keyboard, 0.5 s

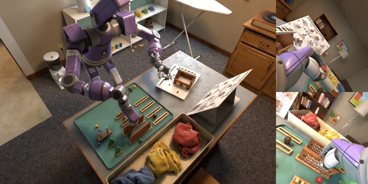R -30 913 547, 0 100 0, 66 0 -75, 3, tips 15 37 124, 23 55 125, 6 55 126, -10 40 65. L 164 820 839, -30 0 -95, -95 1 30, 26, tips 15 -26 124, 23 -67 125, 6 -67 125, -10 -40 66. Base. Camera 1816, 0 76 65, 100 1 0

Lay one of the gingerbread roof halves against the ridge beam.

R> r6 x3 thumb 1 3 -2 index -1 -3 -1 middle 1 -3 -2 ring 0 0 -4
